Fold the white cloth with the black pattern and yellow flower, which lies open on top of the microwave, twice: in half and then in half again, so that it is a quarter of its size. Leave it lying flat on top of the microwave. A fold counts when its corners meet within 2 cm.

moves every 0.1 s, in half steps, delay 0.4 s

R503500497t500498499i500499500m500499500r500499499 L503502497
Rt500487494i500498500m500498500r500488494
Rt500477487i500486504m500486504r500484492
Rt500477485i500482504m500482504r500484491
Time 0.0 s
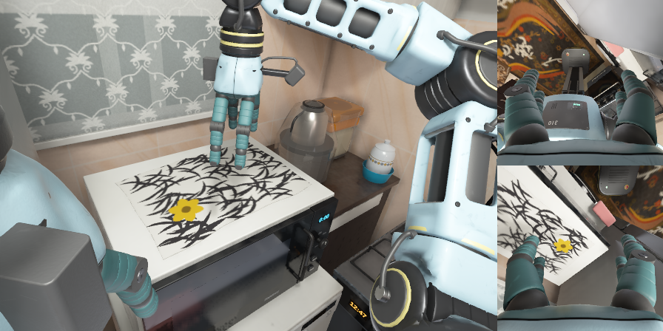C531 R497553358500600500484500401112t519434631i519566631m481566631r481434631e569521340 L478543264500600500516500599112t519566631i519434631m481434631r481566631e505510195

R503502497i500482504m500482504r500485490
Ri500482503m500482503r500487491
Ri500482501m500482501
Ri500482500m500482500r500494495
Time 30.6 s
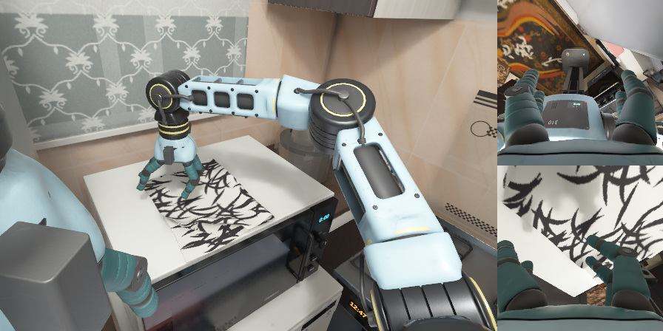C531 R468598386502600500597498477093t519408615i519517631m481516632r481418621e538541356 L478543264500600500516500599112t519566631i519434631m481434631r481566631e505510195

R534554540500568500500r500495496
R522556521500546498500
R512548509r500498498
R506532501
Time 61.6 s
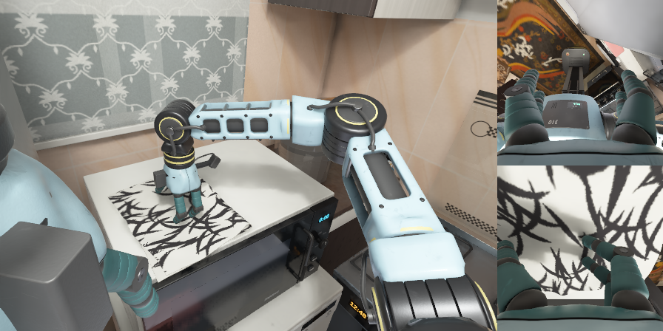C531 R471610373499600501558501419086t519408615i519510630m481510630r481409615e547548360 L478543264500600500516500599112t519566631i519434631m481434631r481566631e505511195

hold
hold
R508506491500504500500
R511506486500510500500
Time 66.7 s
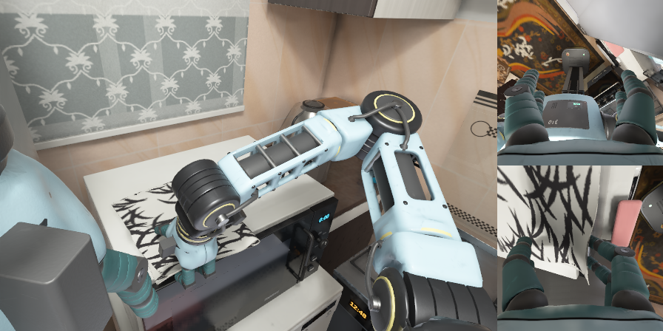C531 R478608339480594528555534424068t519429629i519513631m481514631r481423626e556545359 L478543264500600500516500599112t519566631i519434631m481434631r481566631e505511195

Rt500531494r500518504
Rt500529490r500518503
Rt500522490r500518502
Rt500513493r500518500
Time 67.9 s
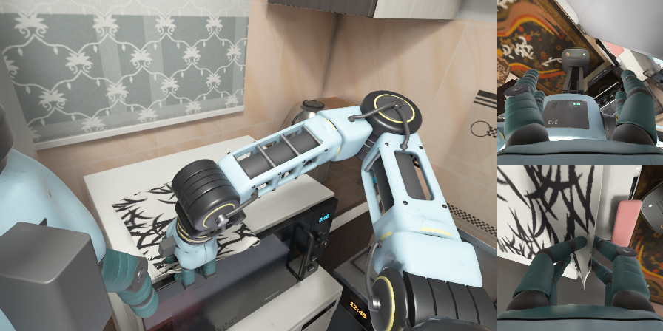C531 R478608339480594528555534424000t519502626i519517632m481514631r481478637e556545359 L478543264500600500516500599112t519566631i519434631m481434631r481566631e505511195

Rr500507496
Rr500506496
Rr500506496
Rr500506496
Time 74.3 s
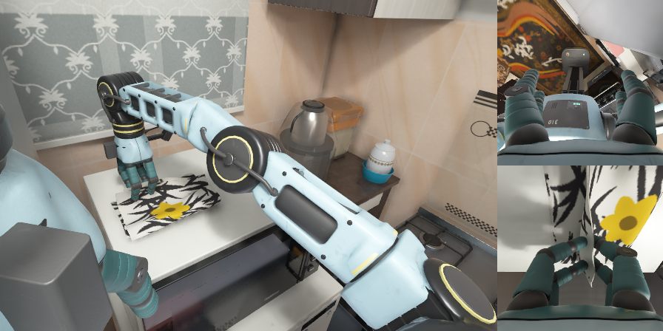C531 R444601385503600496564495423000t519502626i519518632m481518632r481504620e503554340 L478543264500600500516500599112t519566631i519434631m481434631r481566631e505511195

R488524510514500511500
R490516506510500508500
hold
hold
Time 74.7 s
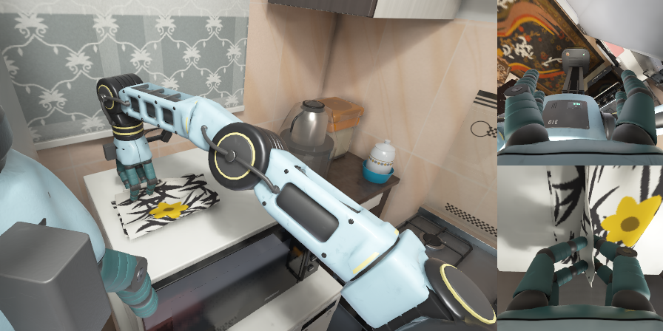C531 R443603386501600499564498423000t519502626i519518632m481518632r481504620e504552341 L478543264500600500516500599112t519566631i519434631m481434631r481566631e505511195

R503502497
hold
hold
hold
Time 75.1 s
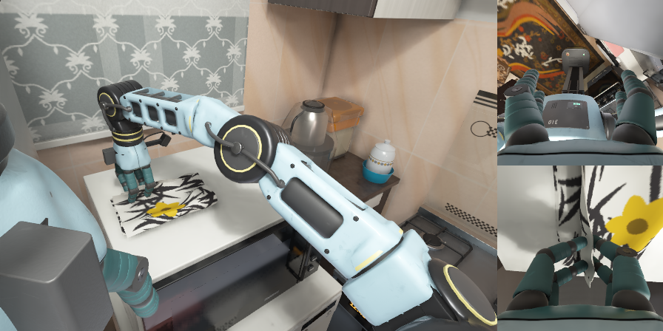C531 R441605388497600504564505423000t519502626i519518632m481518632r481504620e506550341 L478543264500600500516500599112t519566631i519434631m481434631r481566631e505511195

Rt500492504i500500499m500500499r500495505
Rt500481505r500485508
Rt500479506
Rt500470507r500485506
Rt500469504r500484505
Rt500469502r500484505
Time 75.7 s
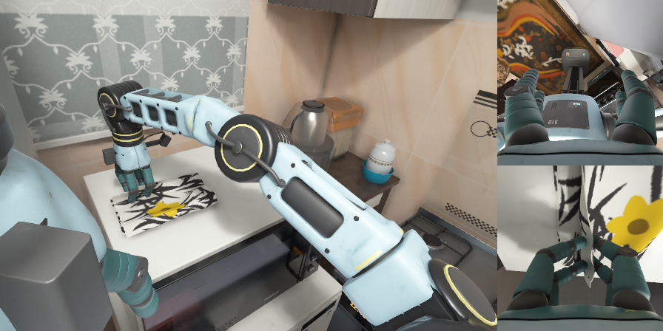C531 R441606388497600504564505423006t519496629i519518632m481518632r481501624e506550341 L478543264500600500516500599112t519566631i519434631m481434631r481566631e505511195

Rt500468497r500483504
Rt500472494r500483503
Rt500476494r500483502
Rt500483494r500483500
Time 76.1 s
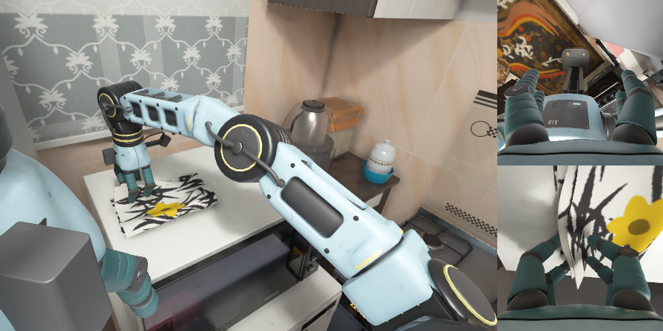C531 R440606388497600504564505423037t519465635i519518631m481518631r481485630e506550341 L478543264500600500516500599112t519566631i519434631m481434631r481566631e505511195

Rr500482500
Rr500482498
Rr500482497
Rr500485497
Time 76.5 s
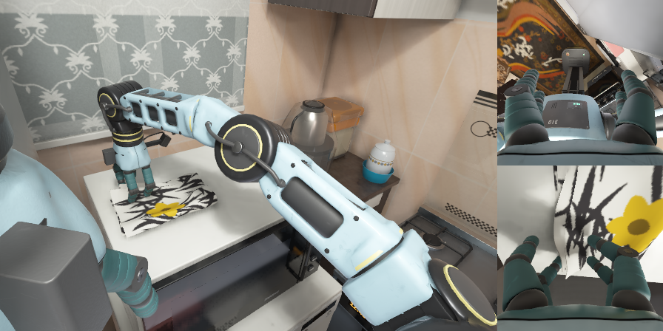C531 R440606388497600504564505423071t519431630i519518631m481518631r481466634e506550341 L478543264500600500516500599112t519566631i519434631m481434631r481566631e505511195

Rr500488498
R505498495r500492499
R506480493503494503500r500493499
R506460491505486503500r500493498
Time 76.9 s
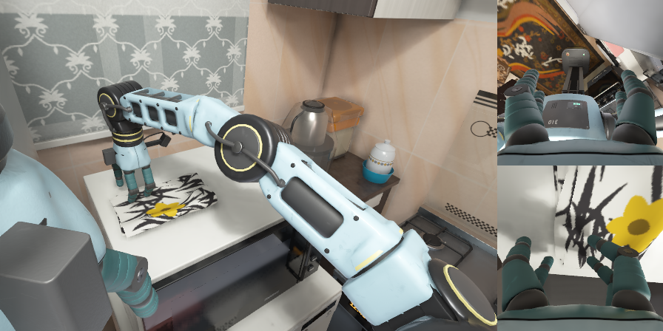C531 R441606388497600504564505423077t519425627i519518631m481518631r481444632e506550341 L478543264500600500516500599112t519566631i519434631m481434631r481566631e505511195

R506458491508466500500r500493498
R504470493508448493500r500493498
R501486494509432488500r500494498
R499494496510426484500r500495498
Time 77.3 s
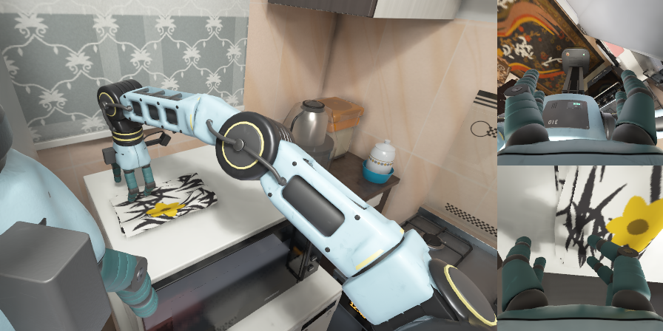C531 R441604388496600505565506424077t519425627i519518631m481518631r481435630e506549341 L478543264500600500516500599112t519566631i519434631m481434631r481566631e505511195

R500500498510422482500
R500500498510422482500
R500500498510422482500
R500500500512422484500
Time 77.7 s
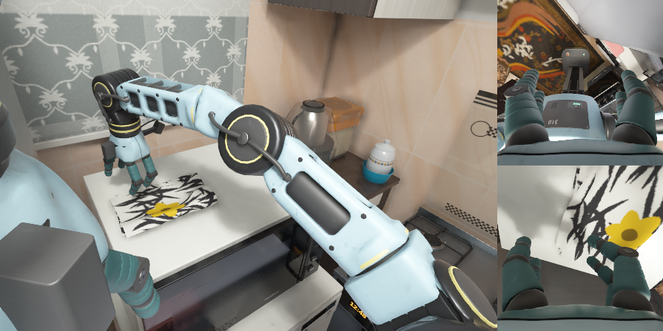C531 R440599387499600509587506450077t519425627i519518631m481518631r481427628e506547340 L478543264500600500516500599112t519566631i519434631m481434631r481566631e505511195

R499500504512420484500
R499500506510422484500
R499500504507442487500
hold
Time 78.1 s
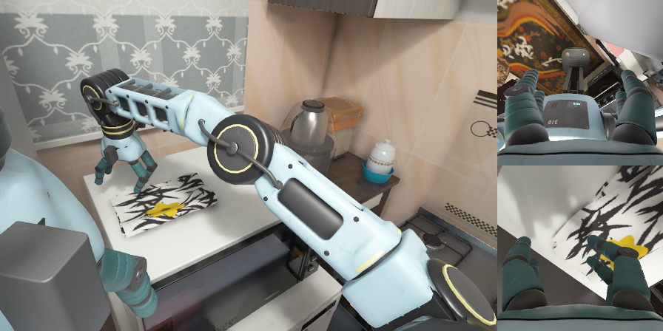C531 R440599388503599515600498492077t519425627i519518631m481518631r481425627e503549339 L478543264500600500516500599112t519566631i519434631m481434631r481566631e505511195

R502500498503486497500
hold
R505500495
hold
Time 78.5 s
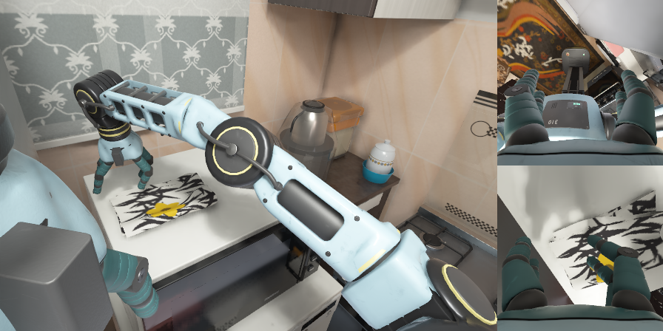C531 R439599389505598520596490526077t519425627i519518631m481518631r481425627e503551338 L478543264500600500516500599112t519566631i519434631m481434631r481566631e505511195

hold
Rt500504502i500508500m500507500r500496498
Rt500512504i500509500m500513501r500487491
Rt500517506m500517502r500485490
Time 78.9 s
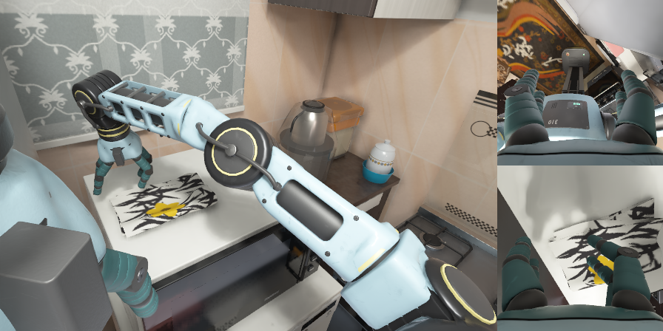C531 R439599389505598521595489528077t519425627i519518631m481518631r481425627e502551338 L478543264500600500516500599112t519566631i519434631m481434631r481566631e505511195

Rt500521506m500517502r500487491
Rt500520503m500517500r500492493
Rt500516501m500517499
Rt500513499m500518498r500498498
Rt500512498m500517497
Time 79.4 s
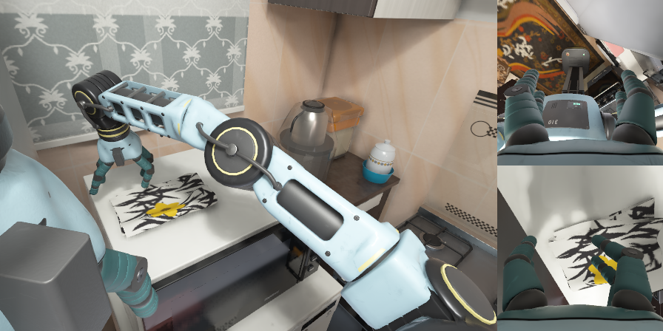C531 R439599389505598521595489528074t519435631i519525631m481528632r481416622e502551338 L478543264500600500516500599112t519566631i519434631m481434631r481566631e505511195

Rt500510497m500517496
Rt500506498m500517495
Rm500517494
Rm500514495
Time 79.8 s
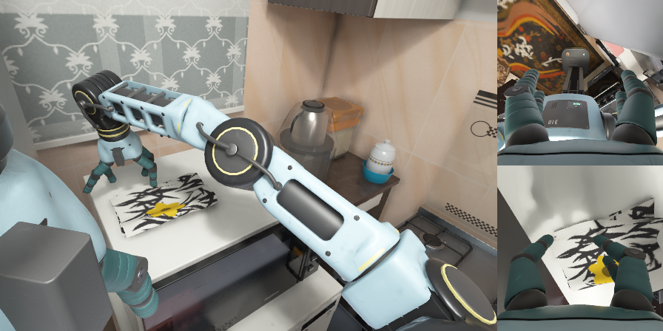C531 R439599389505598521595489528055t519456634i519527631m481547633r481409616e502551338 L478543264500600500516500599112t519566631i519434631m481434631r481566631e505511195

Rm500511496
Rm500508497
R505504495m500507497
R505516497499498506500m500507497e519496516
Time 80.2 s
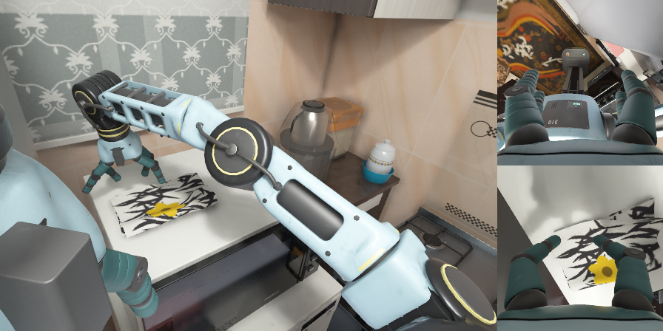C531 R439599389505598521595489528045t519465631i519527631m481569627r481408615e502551338 L478543264500600500516500599112t519566631i519434631m481434631r481566631e505511195

R507532497498496510500m500507497e534488530
R505538495498496510500m500506497
R505540495m500506496
R503534495m500507495
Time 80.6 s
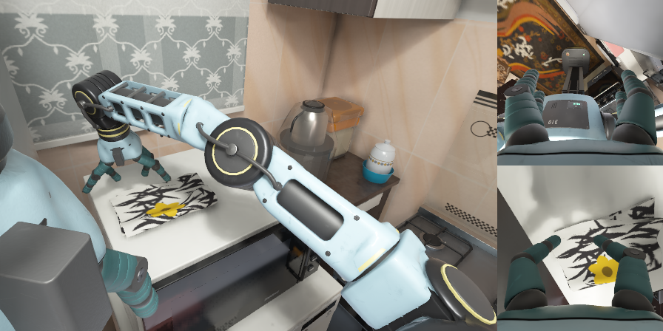C531 R439599389505598521595489528045t519465631i519527631m481578624r481408615e502551338 L478543264500600500516500599112t519566631i519434631m481434631r481566631e505511195

R503530495
R503524495m500505496
R503520495
R505516497
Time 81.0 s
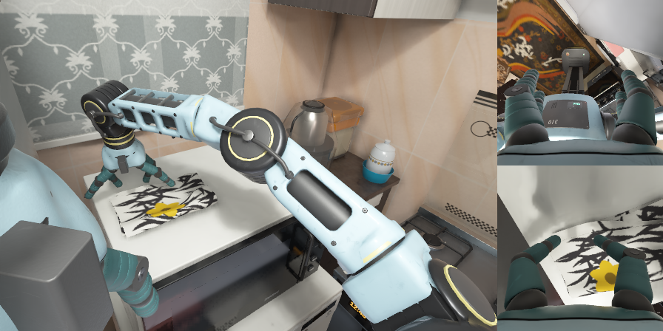C531 R439604390500598520595493529045t519465631i519527631m481585620r481408615e507549342 L478543264500600500516500599112t519566631i519434631m481434631r481566631e505511195

R505512497
hold
hold
hold
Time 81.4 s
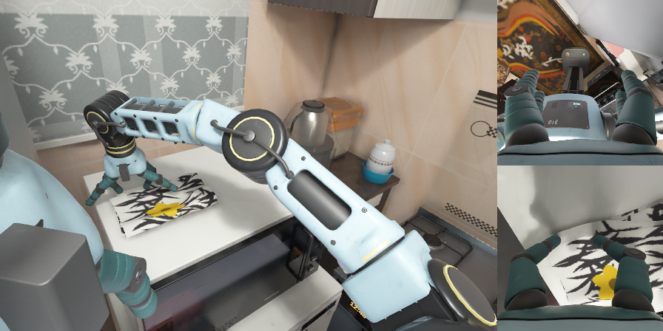C531 R439609389500598520595494530045t519465631i519527631m481591616r481408615e508550343 L478543264500600500516500599112t519566631i519434631m481434631r481566631e505511195

hold
Ri500515500
hold
Ri500515500
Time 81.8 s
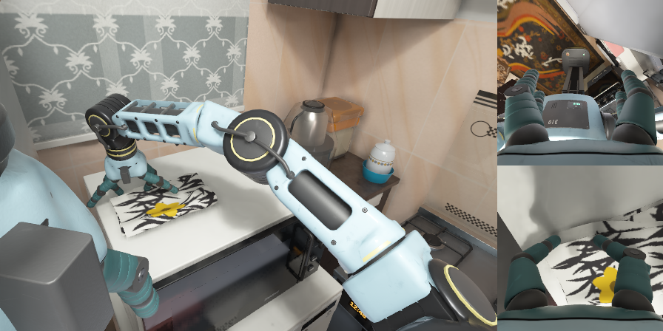C531 R439610389500598520595494530045t519465631i519527631m481592615r481408615e508550344 L478543264500600500516500599112t519566631i519434631m481434631r481566631e505511195

Ri500510500
hold
hold
hold
hold
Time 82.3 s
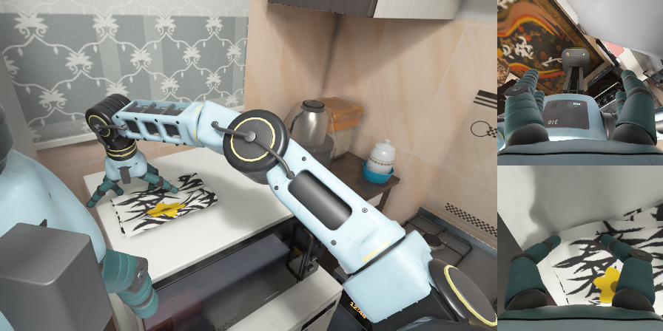C531 R439610389500598520595494530058t519465631i519540631m481592615r481408615e508550344 L478543264500600500516500599112t519566631i519434631m481434631r481566631e505511195

hold
R505504497500500502500
hold
R505504497500500502500
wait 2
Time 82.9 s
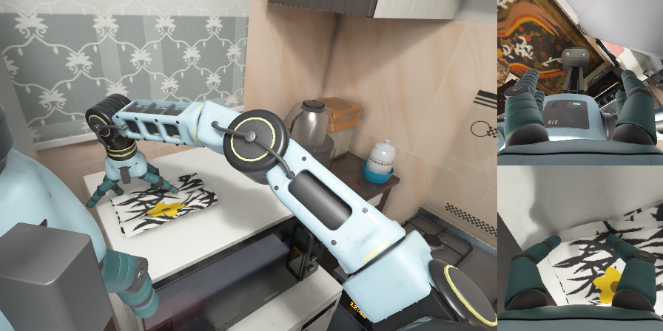C531 R439610389500598520595494530063t519465631i519544631m481592615r481408615e508550344 L478543264500600500516500599112t519566631i519434631m481434631r481566631e505511195

hold
Ri500509500
hold
hold
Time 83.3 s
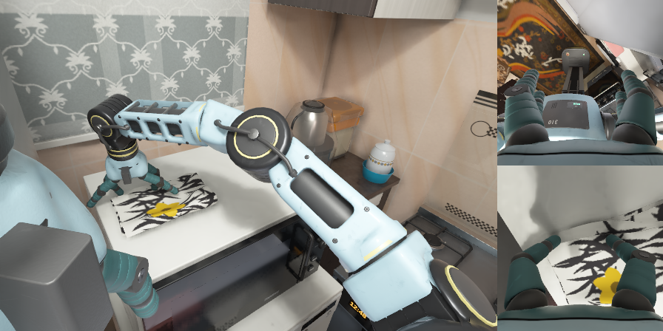C531 R439610389498598520595496530063t519465631i519544631m481592615r481408615e509550344 L478543264500600500516500599112t519566631i519434631m481434631r481566631e505511195

hold
hold
hold
hold
hold
